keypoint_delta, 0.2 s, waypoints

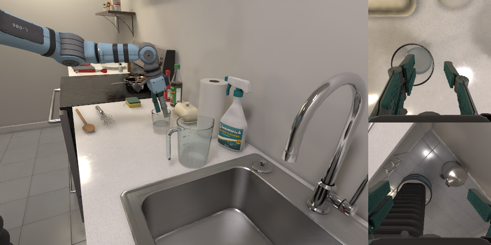R -129 204 -108, 0 100 0, -30 0 -95, 120. L -72 310 796, 22 97 15, 43 4 -90, 50. Camera 420, 2 41 91, 100 -5 0

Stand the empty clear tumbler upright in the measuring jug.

R500500500 L500517500501499503501498503
